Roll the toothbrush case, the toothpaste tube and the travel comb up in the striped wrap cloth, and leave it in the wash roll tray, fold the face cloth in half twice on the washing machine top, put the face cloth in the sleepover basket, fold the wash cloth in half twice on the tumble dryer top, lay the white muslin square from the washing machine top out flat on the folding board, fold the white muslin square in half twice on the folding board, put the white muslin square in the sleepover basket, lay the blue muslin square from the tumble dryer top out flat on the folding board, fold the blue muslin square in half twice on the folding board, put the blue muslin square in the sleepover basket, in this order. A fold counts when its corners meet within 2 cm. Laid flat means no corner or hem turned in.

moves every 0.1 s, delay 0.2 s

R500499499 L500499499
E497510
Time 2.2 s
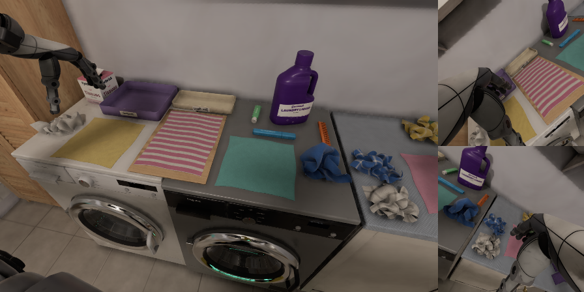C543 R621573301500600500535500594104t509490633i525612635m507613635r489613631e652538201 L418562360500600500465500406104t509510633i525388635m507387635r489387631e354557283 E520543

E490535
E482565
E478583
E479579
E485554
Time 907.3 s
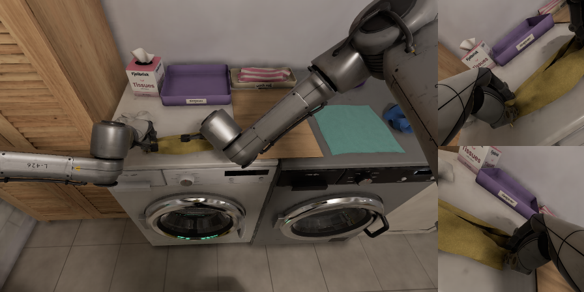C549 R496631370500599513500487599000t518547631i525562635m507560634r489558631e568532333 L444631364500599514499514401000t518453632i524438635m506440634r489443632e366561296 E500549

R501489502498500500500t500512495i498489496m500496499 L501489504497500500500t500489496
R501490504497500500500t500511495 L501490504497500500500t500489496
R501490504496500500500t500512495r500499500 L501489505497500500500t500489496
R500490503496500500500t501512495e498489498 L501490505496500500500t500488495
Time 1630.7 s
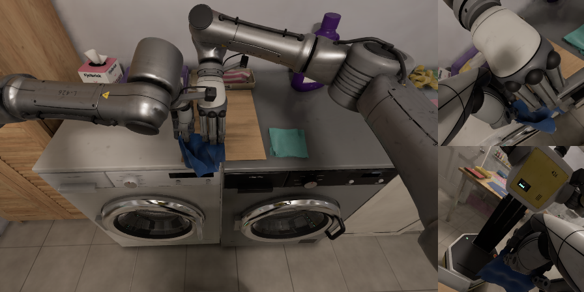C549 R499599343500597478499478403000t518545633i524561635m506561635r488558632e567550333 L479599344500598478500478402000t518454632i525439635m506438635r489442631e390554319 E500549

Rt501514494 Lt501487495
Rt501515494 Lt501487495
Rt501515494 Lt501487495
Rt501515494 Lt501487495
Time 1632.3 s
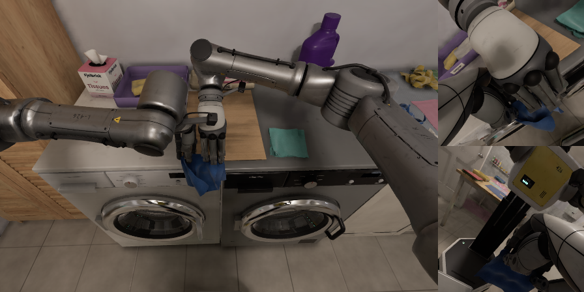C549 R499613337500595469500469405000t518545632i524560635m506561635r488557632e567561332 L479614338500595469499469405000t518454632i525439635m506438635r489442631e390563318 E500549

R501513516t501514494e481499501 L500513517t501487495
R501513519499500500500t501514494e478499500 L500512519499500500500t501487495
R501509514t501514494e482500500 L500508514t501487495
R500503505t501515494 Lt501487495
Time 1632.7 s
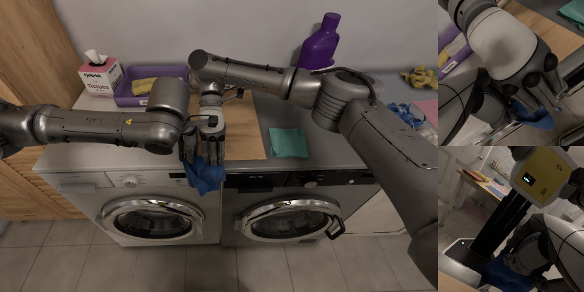C549 R499620342500594466500466406000t518545632i524560635m506561635r488557631e562563332 L480621343500594466499466406000t518454632i525439635m506438635r489442631e391567318 E500549

Rt501515494 Lt501487495
Rt501514494 Lt501487495
Rt501514494 L501499499t501487495
Rt501515494 Lt501487495
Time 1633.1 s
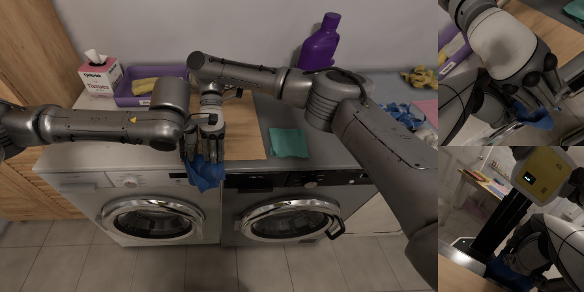C549 R499622345500594466500466406000t518545632i524560635m506562635r488557631e558562332 L479622345500594465499465406000t518454632i525439635m506438635r489442631e392568318 E500549

R501500499500500501500t501515494 Lt501487495
R502499499t501514494 L502500499t501487495
Rt501514494 Lt501487495
R502499499t501514494 Lt501487495
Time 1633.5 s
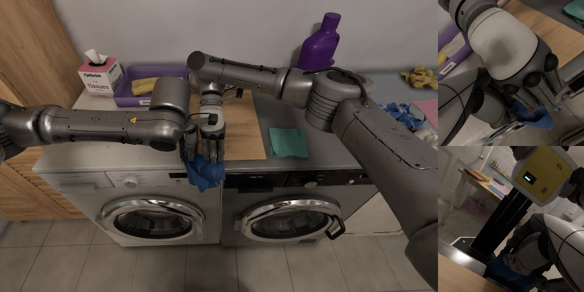C549 R499622345500594466500466406000t518545632i524560635m506562635r488557631e558562332 L479622345500594465499465406000t518454632i525439635m506438635r489442631e392568318 E500549

Rt501515494 L501499499t501487495
Rt501515494 Lt501487495
Rt501514494 Lt501487495
Rt501514494 Lt501487495
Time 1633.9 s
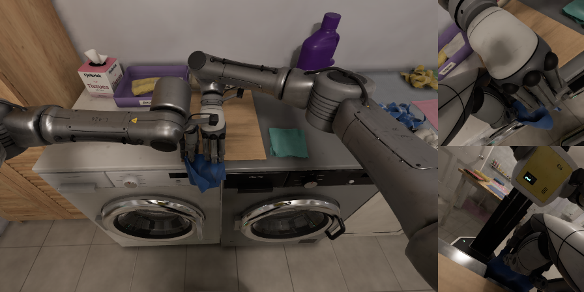C549 R499622345500594466500466406000t518545632i524560635m506562635r488557631e558562332 L480622345500594466499466406000t518454632i525439635m506438635r489442631e392568318 E500549

Rt501514494 Lt501487495 B506500500
Rt501515494 Lt501487495 B516500500
Rt501515494 Lt501487495 B526500500
Rt501514494 Lt501487495 B535500500
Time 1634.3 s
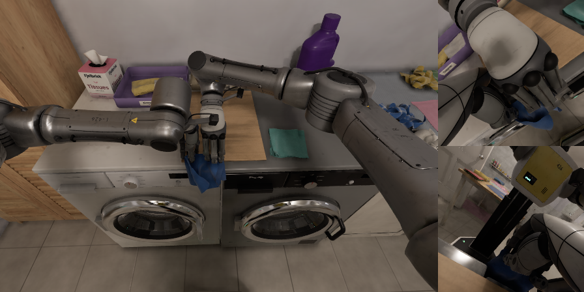C548 R499621346500594466500466406000t518545632i524560635m506561635r488557631e558563333 L480622346500594466499466406000t518454632i525439635m506438635r489442631e392568318 E500549

Rt501514494 Lt501487495 B542500500
Rt501515494 Lt501487495 B545500500
Rt501515494 Lt501487495 B544500500
Rt501514494 Lt501487495 B541500499
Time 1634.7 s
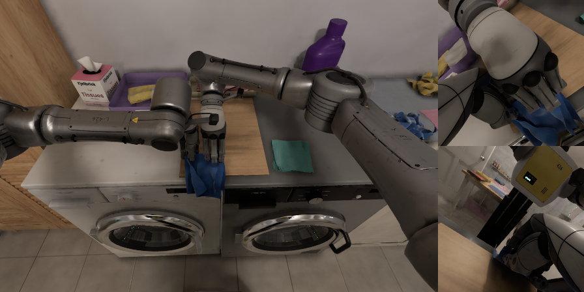C549 R499622345500594466500466406000t518545632i524560635m506561635r488557631e558563330 L480623346500594465499465406000t518454632i525439635m506438635r489442631e392568316 E500549

Rt501514494 Lt501487495 B535500499
Rt501515494 Lt501487495 B526500500
Rt501515494 Lt501487495 B515500500
Rt501515494 Lt501487495
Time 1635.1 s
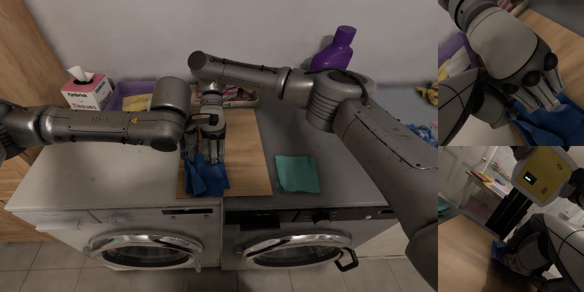C549 R499622345500594466500466406000t518545632i524560635m506561635r488557631e558562330 L480622345500594465499465406000t518454632i525439635m506438635r489442631e392568316 E500549

Rt501514494 Lt501487495
Rt501514494 Lt501487495
Rt501515494 Lt501487495
Rt501515494 Lt501487495
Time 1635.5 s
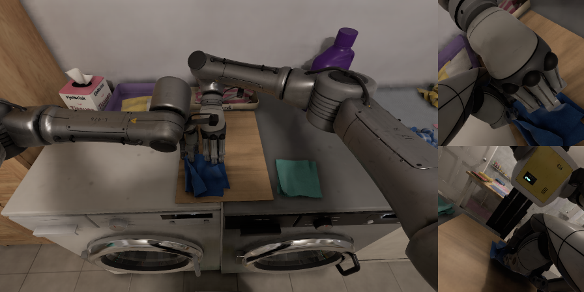C549 R499621345500594466500466406000t518545632i524560635m506561635r488557631e559562333 L480622345500594466499466406000t518454632i525439635m506438635r489442631e392568318 E500549

Rt501515494 Lt501487495
Rt501514494 Lt501487495
Rt501514494 Lt501487495
Rt501515494 Lt501487495
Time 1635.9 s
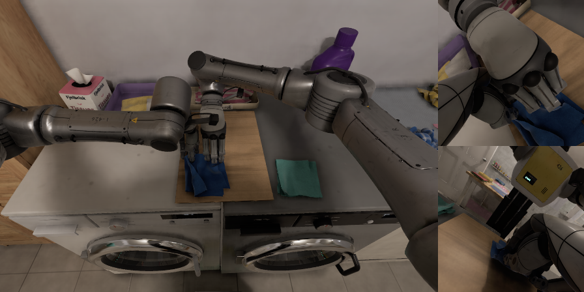C549 R499622345500594466500466406000t518545632i524560635m506561635r488557631e558562332 L480622345500594465499465406000t518454632i525439635m506438635r489442631e392568318 E500549

Rt501515494 Lt501487495
Rt501515494 Lt501487495
R501501501t501514494 L501501502499500500500t501487495
R502504504501500500500t501514494 L501503505497500500500t501487495
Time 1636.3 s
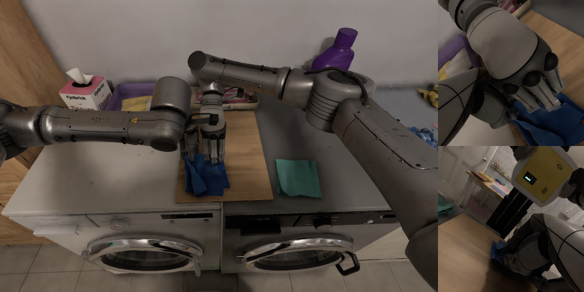C549 R499622345500594466500466406000t518545632i524560635m506562635r488557631e558562332 L480622345500594466499466406000t518454632i525439635m506438635r489442631e392568318 E500549

R502505506502500500500t501515494 L501504507497500500500t501487495
R501505507t501515494 L501504508497499500500t501487495
R501505506502500500500t501515494 L501505508497499500500t501487495
R501505505t501515494e491497499 L501505508497500500500t501487495
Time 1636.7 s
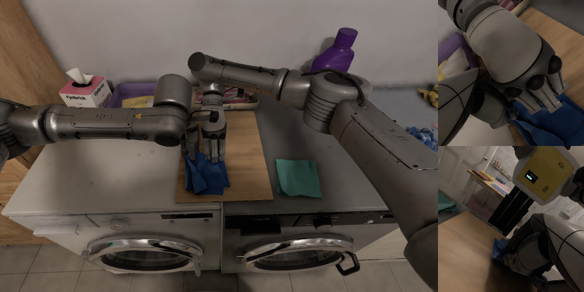C549 R499624348500594467500467406000t518545632i524560635m506561635r488557631e557563332 L480624348500592462499462408000t518454632i525439635m506438635r489442631e393568318 E500549

R502505505503500500500t501515494e491494501 L501505507498500500500t501487495
R501505506505500500500t501515494e491494502 L501504506498500500500t501487495
R501505506505500500500t501515494e494497500 L501505506t501487495
R501504506505500500500t501515494 L501505506499500500500t501487495
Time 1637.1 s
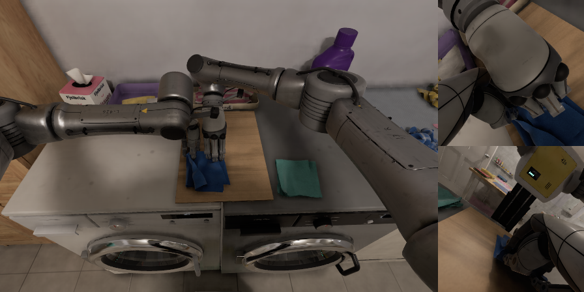C549 R500626350500595470500470405000t518545632i524560635m506561635r488557631e554562332 L480626351500591458500458409000t518454632i525439635m506438635r489442631e395569319 E500549

R501502503t501515494 L500503503t501487495
Rt501515494 Lt501487495
Rt501515494 Lt501487495
Rt501515494 L501499499t501487495
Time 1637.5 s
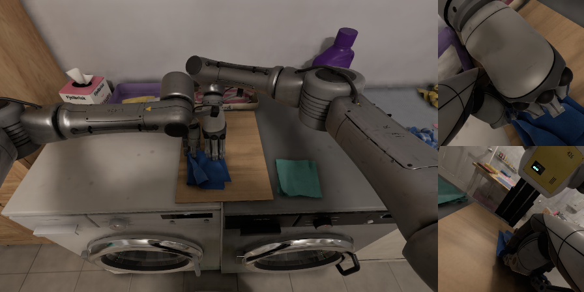C549 R499628353500597475500475403000t518545632i524560635m506561635r488557631e553561332 L480628353500590456500456410000t518454632i525439635m506438635r489442631e396570319 E500549

R501499499t501514494 Lt501487495
R501499500t500510497i499492498m500495498r500501500 L501498501t500491497i498508498m500505498r500499500
R500498501t499501500i500498499m500499499r500504500 L501497502t499500500i499502499m500501499r500496500
R500497501t498492502i500504501m500504500r500508500 L501497502t498508502i500497500m500497500r500492500
R500497501t499494501i500502500m500501500r500505500 L500497502i500498500m500499500r500495500
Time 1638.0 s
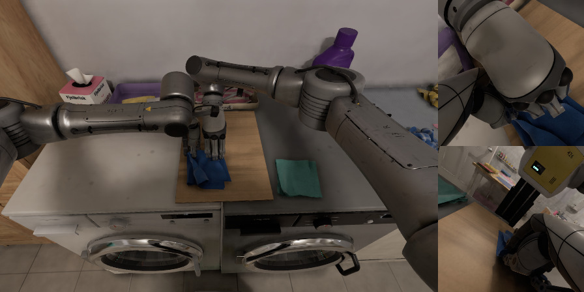C549 R499628353500597475500475403000t518545633i524560635m506561635r488557631e553561332 L480628354500590456500456410000t518455632i525439635m506438635r489442631e396570320 E500549

R501497502500500501500t498491501i500506500m500504500r500506500 L500497502t498510502i500494501m500496501r500494500
R501497502t499493500i500506500m500505500r500506500 L501497502t499507500i500494500m500495500r500495500
L501498501i500495500
R500498499
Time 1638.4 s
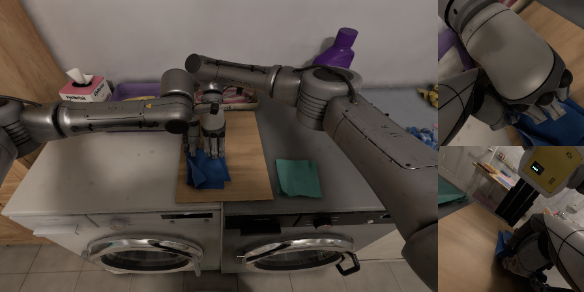C549 R499627355500597475500475403010t516537634i525563635m506564635r488564631e552561332 L480627355500590456500456410011t516463634i525436635m506436635r489435631e396569320 E500549

hold
hold
hold
hold
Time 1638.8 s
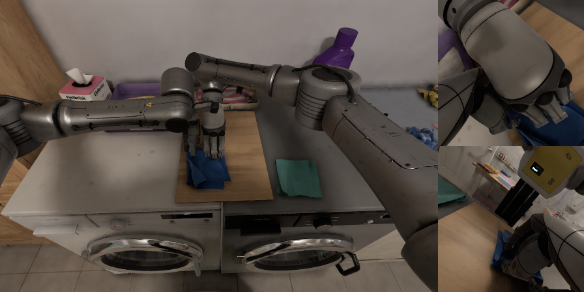C549 R499627355499597475500475403020t516533634i525569635m506569635r488569631e552561332 L480627355500590456500456410020t516467634i525431635m506431635r489431631e397569320 E500549

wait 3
R502495500t499497500i500503500m500503500r500503500 L500494500t499504500i500496500m500496500r500496500
R503491501500501500500t500498500i500502500m500502500r500502500 L500490501501500501500t500503500i500498500m500498500r500497500
R503488502t499495500i500505500m500505500r500504500 L500488501502500501500t499505500i500495500m500495500r500495500
R502488501t499495500i500505500m500505500r500505500 L500488500503500500500t500502500i500498500m500498500r500498500
R502488499 L499488499t499504500i500496500m500496500r500496500
R502488497t500499500i500501500m500501500r500501500 L499488497502500500500
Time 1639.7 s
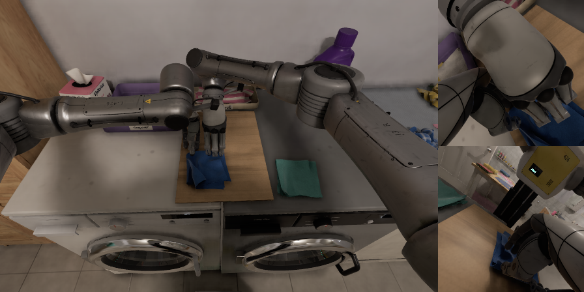C549 R499624356499597475499475403025t515530634i525571635m506571635r488572632e552559333 L480624356500591458500458409026t515471634i525428635m506428635r489427631e396567320 E500549

R502488496t500499500i500501500m500501500r500501500 L500488496502500500500
R502489496t500499500m500501500 L500488496502500500500i500499500m500499500r500499500
R502489496500500499500e500493500 L500488497502500501500t500501500
R502488496t500499500i500501500m500501500e500490500 L500488497502500501500
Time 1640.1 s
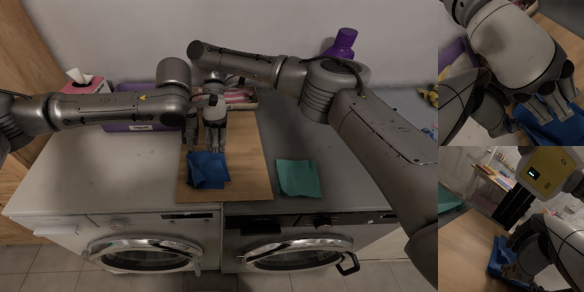C549 R500619356499597475500475403033t515526634i525575635m506575635r488576632e554557333 L479619356500592461500461408034t515474634i525424635m506424635r489424631e395565320 E500549

R502488496500500500500 L500488496502500500500
R502489497 L499489496502500500500
R502493497 L500493498
L501497499
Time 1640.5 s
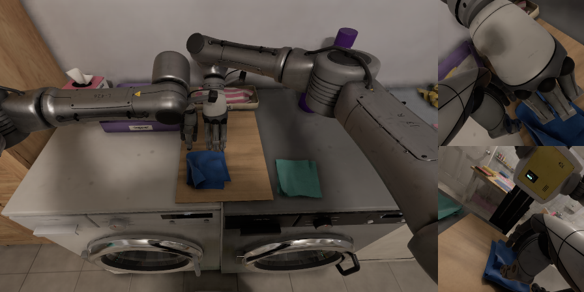C549 R500615355500597475499475403035t514525634i525576635m506576635r488577632e556553333 L479615355500593464500464407035t514475634i525424635m506424635r489423631e394562320 E500549

R501499499
hold
B499500500
B491501500
